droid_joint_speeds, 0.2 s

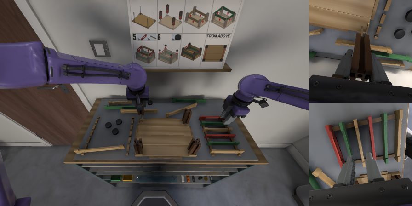R joints 158 60 18 112 -40 -88 -34, 451 -360 132, 0 0 -100, -100 2 0, 26. L joints 145 10 40 100 -31 -61 71, 523 66 174, 26 1 -97, 1 100 1, 36. Torso joints 755. Base. Camera 130 -1 592, 69 -1 -72, -1 -100 0

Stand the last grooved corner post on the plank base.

[0.00, 0.00, 0.00, 0.00, 0.00, 0.00, 0.00, 0.72, -0.12, -0.11, -0.12, 0.09, -0.19, 0.32, 0.03, 1.00, 0.000, 0.000, 0.000, 0.00]
